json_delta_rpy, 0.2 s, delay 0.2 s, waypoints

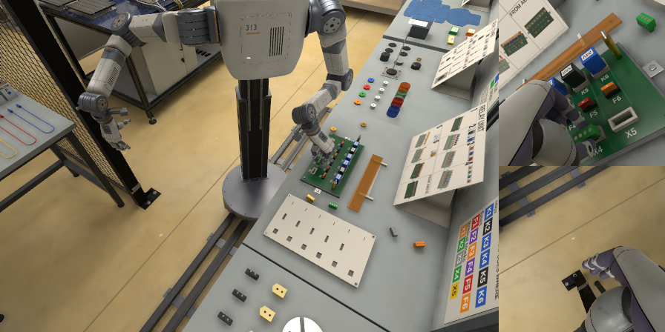R 62 -582 101, -66 24 -71, 67 -24 -71, 96, tips 15 -12 123, 21 106 124, 4 106 125, -13 107 122, -28 104 102. L 308 207 39, 1 0 -100, -65 -76 -1, 3, tips 15 -34 123, 16 -59 126, 7 -45 63, -10 -43 56, -22 -42 51. Base. Camera 984 -191 910, -62 9 -78, 17 99 -2

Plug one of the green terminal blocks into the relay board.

{"right": {"position": {"x": 0.8, "y": 0.5, "z": -0.6}, "rotation": {"roll": 0.2, "pitch": -0.2, "yaw": 0.1}, "thumb": {"thumb_x": 0.0, "thumb_y": 0.1, "thumb_z": 0.0}}, "left": {"position": {"x": 0.3, "y": -0.6, "z": -2.5}, "rotation": {"roll": 0.0, "pitch": 0.1, "yaw": 0.0}, "grip": 0.13, "thumb": {"thumb_x": 0.0, "thumb_y": 5.8, "thumb_z": 1.1}, "index": {"index_x": -1.1, "index_y": -7.0, "index_z": -0.1}, "middle": {"middle_x": 0.0, "middle_y": 0.5, "middle_z": 3.5}, "ring": {"ring_x": 0.0, "ring_y": 1.5, "ring_z": 3.0}, "little": {"little_x": 0.0, "little_y": 0.6, "little_z": 3.6}}, "base": {"forward": 0.5, "left": -0.5, "turn_left": 0.0}}
